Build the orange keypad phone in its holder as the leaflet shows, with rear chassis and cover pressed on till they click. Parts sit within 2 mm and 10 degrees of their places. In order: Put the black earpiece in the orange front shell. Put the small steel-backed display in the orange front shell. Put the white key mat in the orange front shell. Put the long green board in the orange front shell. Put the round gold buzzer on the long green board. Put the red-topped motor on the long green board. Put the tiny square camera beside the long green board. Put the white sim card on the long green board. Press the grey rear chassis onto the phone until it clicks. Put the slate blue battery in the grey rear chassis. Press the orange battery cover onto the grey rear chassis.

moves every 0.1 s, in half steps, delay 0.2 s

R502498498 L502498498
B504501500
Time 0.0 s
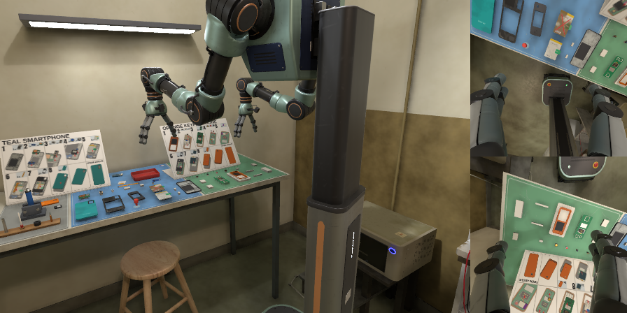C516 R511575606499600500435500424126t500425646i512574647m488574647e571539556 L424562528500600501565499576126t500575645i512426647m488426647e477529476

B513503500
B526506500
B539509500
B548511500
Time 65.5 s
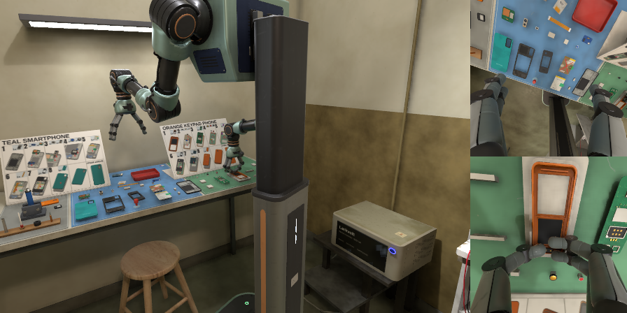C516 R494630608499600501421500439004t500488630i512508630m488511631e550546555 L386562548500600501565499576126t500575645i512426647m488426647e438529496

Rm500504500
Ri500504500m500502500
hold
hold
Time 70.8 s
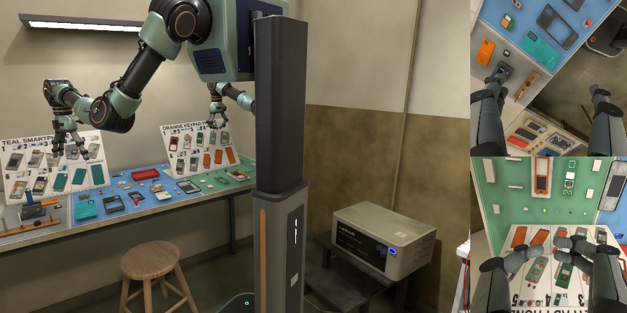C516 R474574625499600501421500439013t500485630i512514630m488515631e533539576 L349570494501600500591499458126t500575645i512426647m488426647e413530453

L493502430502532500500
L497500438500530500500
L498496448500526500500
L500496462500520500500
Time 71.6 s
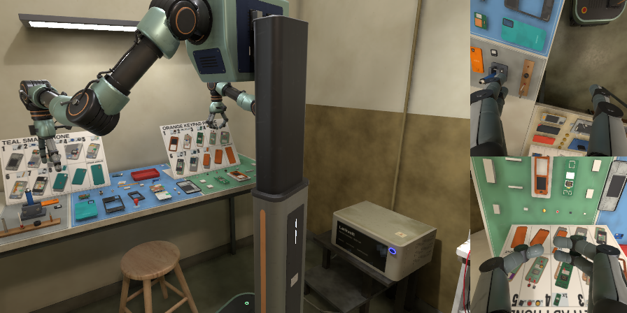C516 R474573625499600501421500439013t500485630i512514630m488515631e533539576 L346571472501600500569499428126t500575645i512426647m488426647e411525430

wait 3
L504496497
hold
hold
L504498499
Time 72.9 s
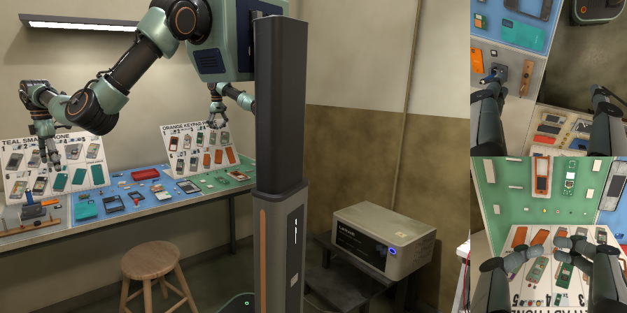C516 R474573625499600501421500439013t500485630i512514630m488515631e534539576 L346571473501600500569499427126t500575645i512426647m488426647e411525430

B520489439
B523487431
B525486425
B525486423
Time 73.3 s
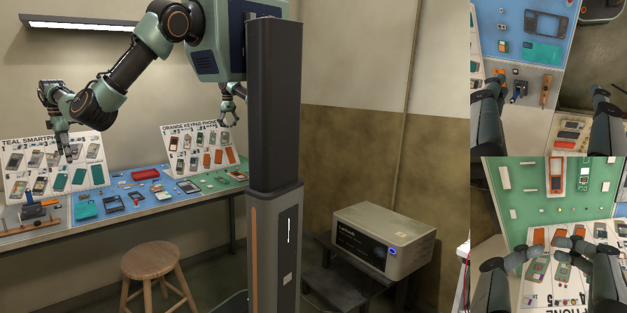C516 R488573634499600501414500449013t500485630i512514630m488515631e543539580 L343571497501600500560499420126t500575645i512426647m488426647e402525452

B524487424
B522487430
B519489439
B516491450
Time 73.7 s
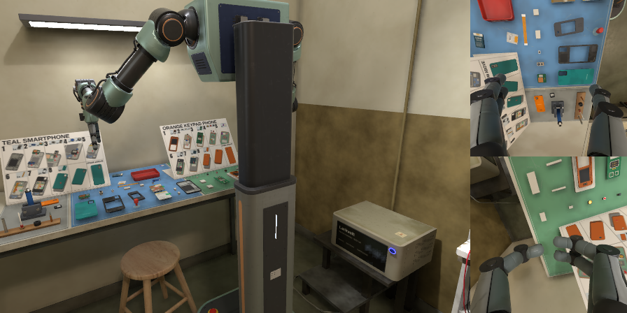C516 R517574648500600501405500468013t500485630i512514630m488515631e559539583 L346571545501600499542499409126t500575645i512426647m488426647e394525487

B511494464
B506497480
hold
hold
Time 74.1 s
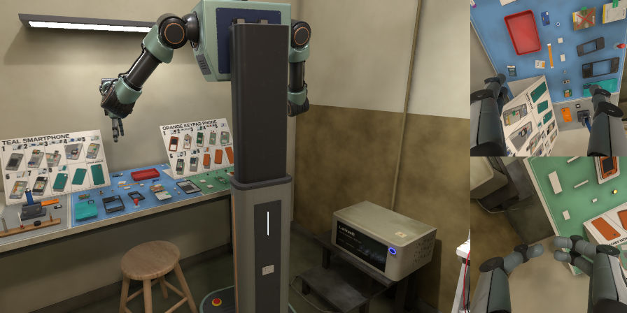C516 R541574654499600501401499484013t500485630i512514630m488515631e571539582 L356571580501600499527499404126t500575645i512426647m488426647e394525512

hold
hold
hold
hold
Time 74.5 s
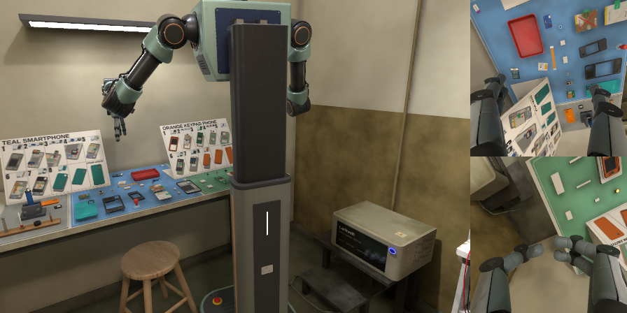C516 R544573653500600501401500486013t500485630i512514630m488515631e572539582 L357571583501600499525499403126t500575645i512426647m488426647e393525514

hold
hold
hold
hold
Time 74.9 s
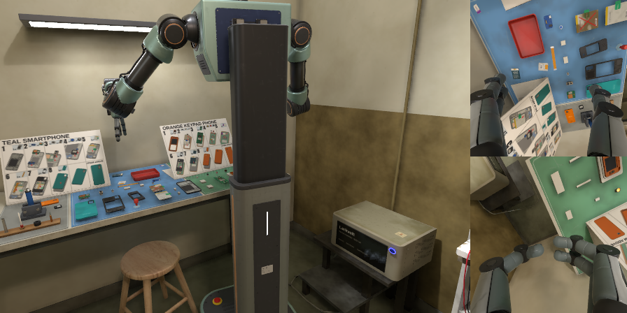C516 R544574654500600501401500486013t500485630i512514630m488515631e572539582 L357571584501600499525499403126t500575645i512426647m488426647e394525514

hold
R502506500e498506502 L502506500e501508504
R502520500e498520502 L502518500e501522504
R502536498e498536502 L502534498e501538504
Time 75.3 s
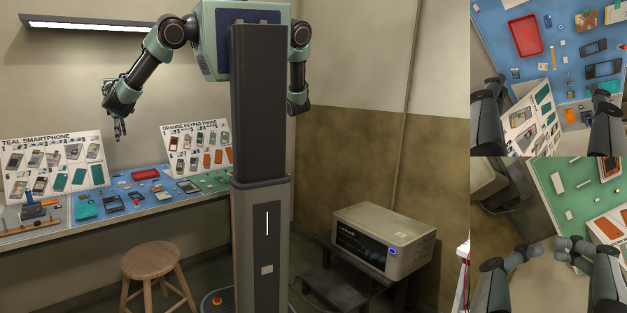C516 R544573653500600501401500486013t500485630i512514630m488515631e572539582 L357571583501600499525499403126t500575645i512426647m488426647e394525514

R502546498e498544500 L502544498e503546504
R502556498e498546498 L502554498e505550503
R502552498e498546498 L502552498e505548503
R502546498e498544500 L504546497e503546504
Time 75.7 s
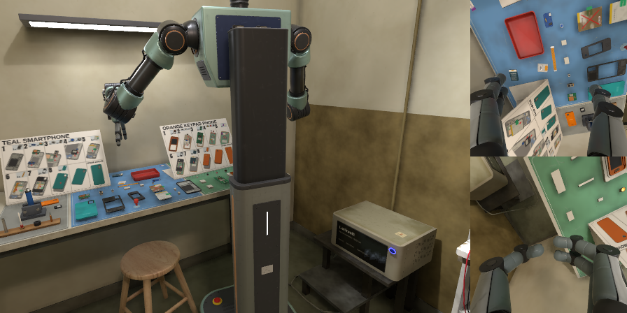C516 R544580654500600501401500486013t500485630i512514630m488515631e572546582 L357577583501600499525499403126t500575645i512426647m488426647e394531514

R502538500e498542502 L502538500e501544504
R502538500e498542502 L502538498e501544504
R502542498e498544502 L502542498e501544504
R502540498e498542502 L502540498e501544504
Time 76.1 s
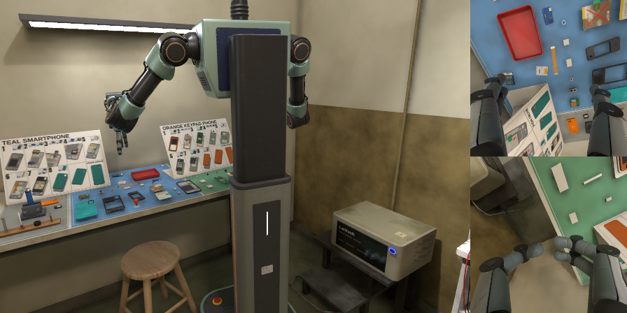C516 R544590654500600501401500486013t500485630i512514630m488515631e571555582 L357588583501600499525499403126t500575645i512426647m488426647e394541514

R502542498e498542502 L502540498e501544504
R502540498e498542502 L502540498e501544504
R502536498e499542504 L502536498e499542504
R502524498e499536506 L502522500e497536505
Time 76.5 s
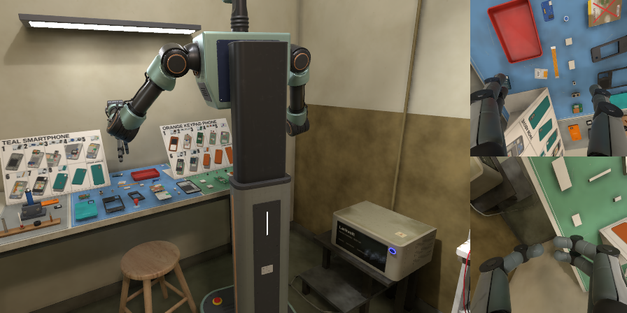C516 R544598654500600501401500486013t500485630i512514630m488515631e572564582 L357596583501600499525499403126t500575645i512426647m488426647e394550514

R502508500 L502506500
hold
hold
hold
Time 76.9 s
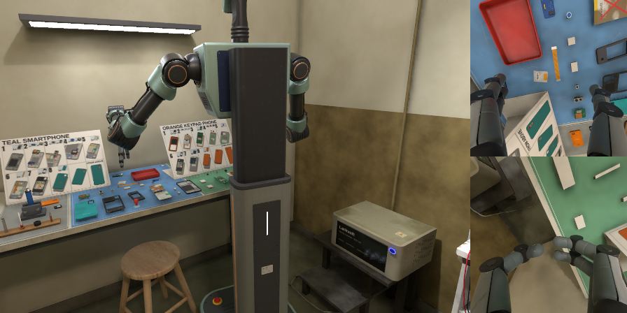C516 R544605653500600501401500486013t500485630i512514630m488515631e572571582 L357602583501600499525499403126t500575645i512426647m488426647e394557514

hold
hold
hold
hold
hold
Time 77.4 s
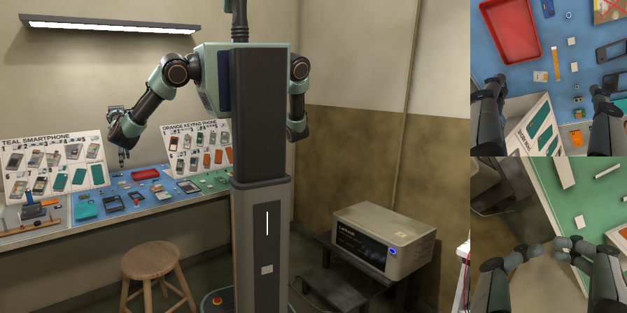C516 R544605654500600501401500486013t500485630i512514630m488515631e572571582 L357602583501600499525499403126t500575645i512426647m488426647e394556514

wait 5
L496506501t500494500i500506500m500506500
L490516503t500488500i500512500m500512500
L485526506t500488500i500512500m500512500
L483532507t500490500i500511500m500511500
L481536507t500493500i500511500m500511500
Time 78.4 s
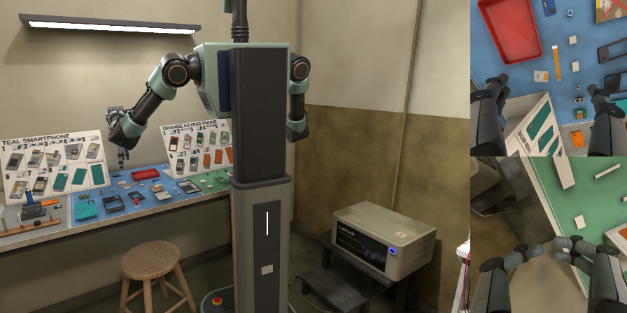C516 R544605654500600501401500486013t500485630i512514630m488515631e572571582 L356604584501600499525499403120t500569646i512432647m488432647e394557515

L483534507t500495500i500511500m500511500
L487534506500498502500t500495500i500511500m500511500
L489534506t500494500i500511498m500511498
L490536503t500492499i500511493m500511493
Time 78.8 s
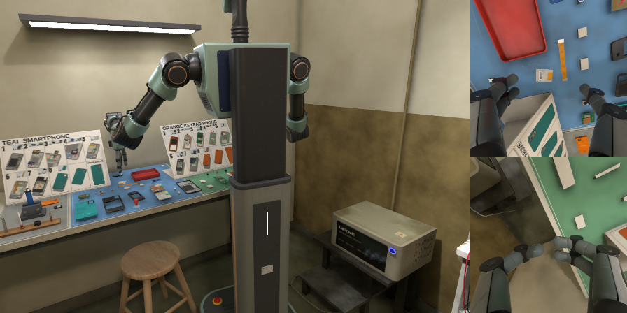C516 R544605654500600501401500486013t500485630i512514630m488515631e572571582 L353610585501600499525499403097t500559646i512445647m488445647e395557519

L490536500t500492499i500512488m500512488
L492534499t500491498i500512486m500512486
L494528499t500491494i500504493m500504493
L498520500t500491492i500504495m500504495
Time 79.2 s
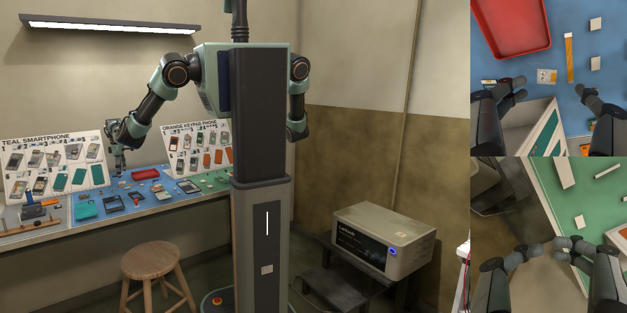C516 R544605654500600501401500486013t500485630i512514630m488515631e572571582 L350619587501600499526499403072t500550645i512461641m488461641e397558522

L500512500t500490488
L500504500t500490493i500501499m500501499
Lt500491500i500505498m500505498
L502498498t500501501i500501500m500501500
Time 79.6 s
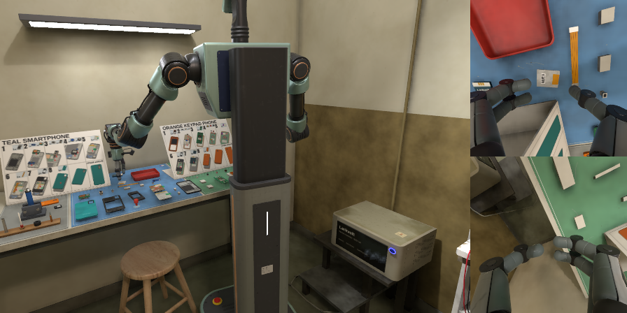C516 R544605654500600501401500486013t500485630i512514630m488515631e572571582 L349624587500600499525499403052t500538637i512469631m488469631e398558524

Lt500500496
Lt500500496i500499500m500499500
Lt500495497i500504498m500504498
Lt500501499i500499500m500499500
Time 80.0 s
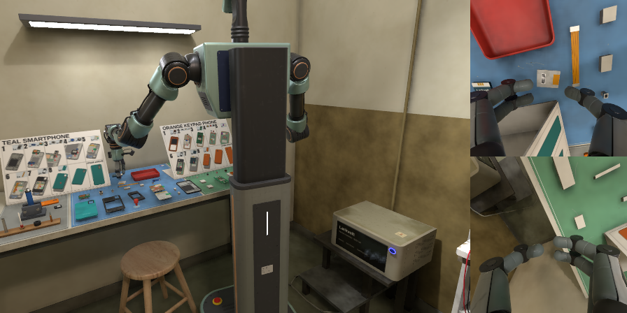C516 R544605654500600501401500486013t500485630i512514630m488515631e572571582 L349624587500600499525499403044t500532635i512471631m488471631e398558525

Lt500501498
hold
Lt500500499
hold
L502502498
L504510499
L504518499
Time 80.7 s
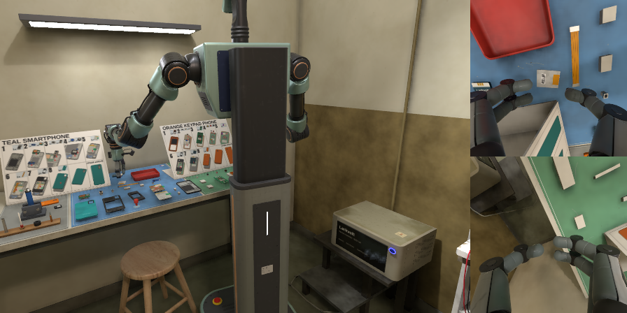C516 R544605654500600501401500486013t500485630i512514630m488515631e572571582 L349624587500600499525499403045t500532629i512470631m488470631e398558524

L504522501500502500500
L504520499
L504516499
L502512498
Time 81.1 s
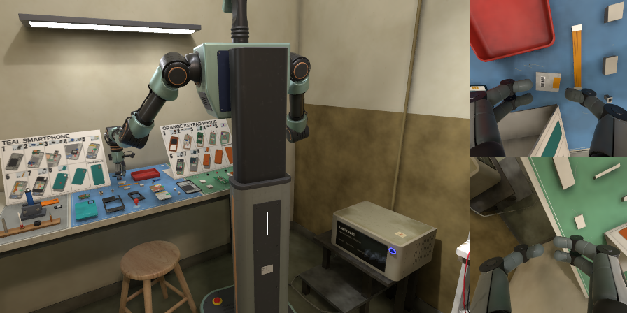C516 R544605654500600501401500486013t500485630i512514630m488515631e572571582 L349628587500600499525499403045t500532629i512470631m488470631e399558526

L500508500
L500504498
hold
hold
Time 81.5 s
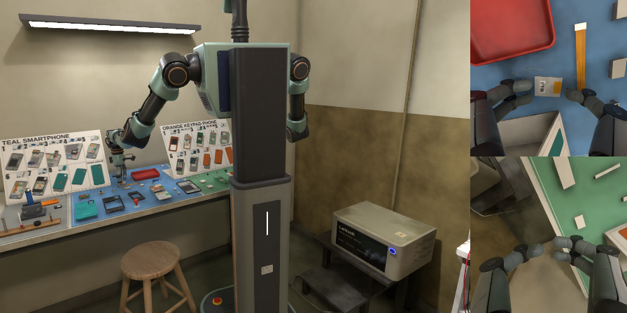C516 R544605654500600501401500486013t500485630i512514630m488515631e572571582 L349631587500600499525499403045t500532629i512470631m488470631e400559527

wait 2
L502498498
L502500498
L502504498
L504506497502502500500
L504506499
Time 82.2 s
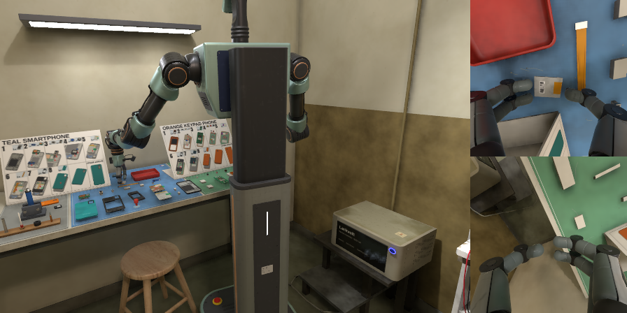C516 R544605654500600501401500486013t500485630i512514630m488515631e572571582 L349632587500600499525499403045t500532629i512470631m488470631e400559527

L502506500
L502504500
L502502500
hold
